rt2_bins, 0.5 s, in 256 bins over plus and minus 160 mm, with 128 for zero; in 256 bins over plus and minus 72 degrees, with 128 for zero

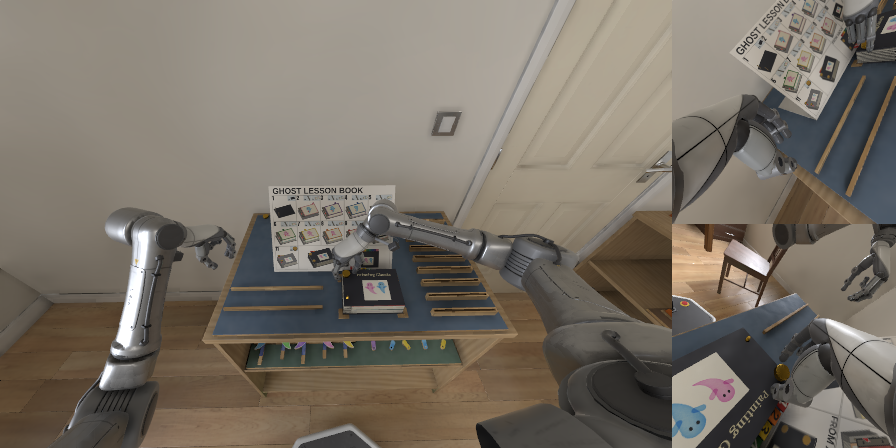R 556 -140 866, -1 0 -100, -12 99 0, 23, tips 14 23 133, 21 78 135, 7 47 73, -11 46 64. L 617 224 954, 0 0 -100, -74 67 0, 33, tips 15 -26 135, 26 -75 135, 7 -75 136, -11 -43 71. Base. Head -12 41. Camera 138 -17 1466, 73 -15 -67, -20 -98 0

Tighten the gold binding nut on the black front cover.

0 128 128 131 128 128 128 191 128 127 129 125 128 128 128 129 131 128 126 132 128 128 128 128 128 128 174 128 128 128 128 128 128 128 128 128 128 128 128 128 128 128 128 128
